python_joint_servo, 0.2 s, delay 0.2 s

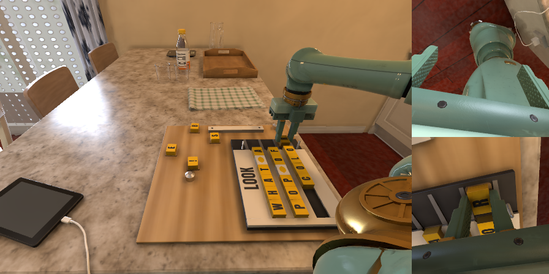R joints 64 105 -58 102 131 -103 -104, 334 -577 46, -1 2 -100, -70 -72 -1, 26. L joints 148 46 -86 113 -96 140 -156, 320 189 315, 0 0 -100, 0 -100 0, 110. Torso joints 274. Base. Head -45 36. Camera 155 -62 405, 57 -57 -59, -71 -71 0
right.servo_j([1.122, 1.824, -1.021, 1.779, 2.283, -1.795, -1.821])
right.gripper.move(0.026)
left.servo_j([2.578, 0.795, -1.501, 1.980, -1.672, 2.437, -2.726])
left.gripper.move(0.110)
torso.move(0.274)
base.move(0.000, 0.000, 0.000)
head.move(-0.785, 0.628)

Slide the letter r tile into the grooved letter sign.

right.servo_j([1.133, 1.941, -1.083, 1.970, 2.244, -1.675, -1.796])
right.gripper.move(0.000)
left.servo_j([2.579, 0.794, -1.501, 1.979, -1.672, 2.438, -2.727])
